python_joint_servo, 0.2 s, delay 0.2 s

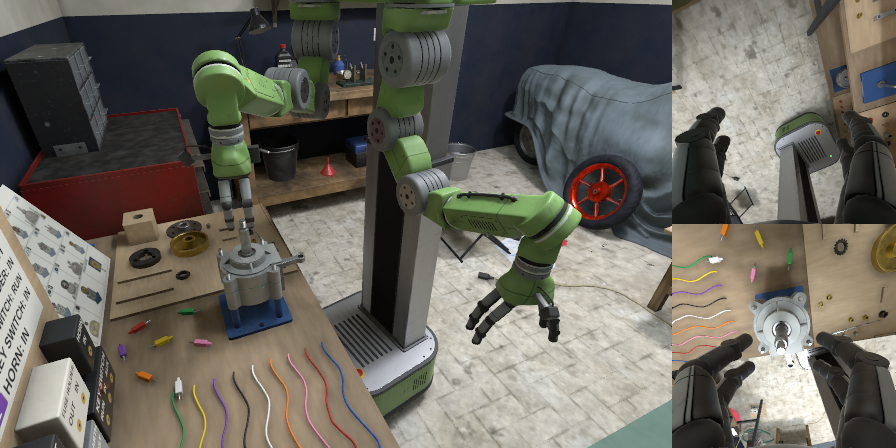R joints -41 29 71 11 123 144 -87, 486 161 262, 0 0 -100, -33 -94 0, 71, tips 19 -42 146, 18 44 147, -18 43 146, -18 -44 147. L joints 85 -17 51 77 58 -145 121, 114 573 70, 0 0 -100, 85 -53 0, 126, tips 18 74 147, 18 -74 147, -18 -74 147, -18 74 147. Torso joints 715. Base. Camera 693 832 645, -47 -71 -52, -83 55 -1
right.servo_j([-0.722, 0.504, 1.238, 0.197, 2.143, 2.520, -1.511])
right.gripper.move(0.071)
right.move_thumb(0.019, -0.042, 0.146)
right.move_index(0.018, 0.044, 0.147)
right.move_middle(-0.018, 0.043, 0.146)
right.move_ring(-0.018, -0.044, 0.147)
left.servo_j([1.485, -0.289, 0.893, 1.348, 1.018, -2.538, 2.119])
left.gripper.move(0.126)
left.move_thumb(0.018, 0.074, 0.147)
left.move_index(0.018, -0.074, 0.147)
left.move_middle(-0.018, -0.074, 0.147)
left.move_ring(-0.018, 0.074, 0.147)
torso.move(0.715)
base.move(0.000, 0.000, 0.000)

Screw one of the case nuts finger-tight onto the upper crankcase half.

right.servo_j([-0.664, 0.295, 1.417, 0.313, 1.956, 2.737, -1.227])
right.gripper.move(0.043)
right.move_thumb(0.019, -0.032, 0.146)
right.move_index(0.018, 0.025, 0.147)
right.move_middle(-0.018, 0.024, 0.146)
right.move_ring(-0.018, -0.025, 0.147)
left.servo_j([1.485, -0.289, 0.894, 1.347, 1.019, -2.540, 2.121])
